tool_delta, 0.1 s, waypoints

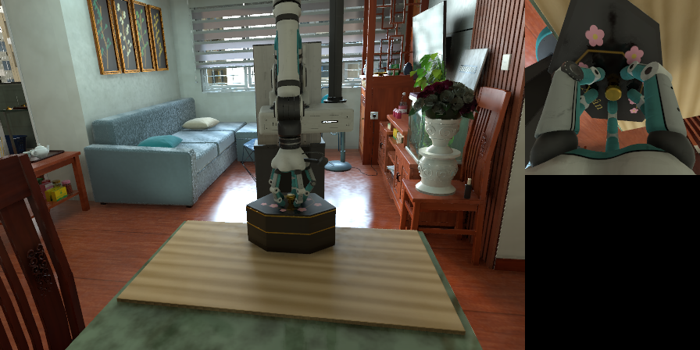R 65 372 927, 0 100 0, -100 0 -4, 50, tips 0 -32 147, 32 -10 146, 20 28 146, -19 26 146, -32 -11 146. Base. Camera 514, -1 31 95, 100 5 0

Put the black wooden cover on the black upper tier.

R500500500499499500515t500492501i507497501m503505501r496506501l493498501 B500500500
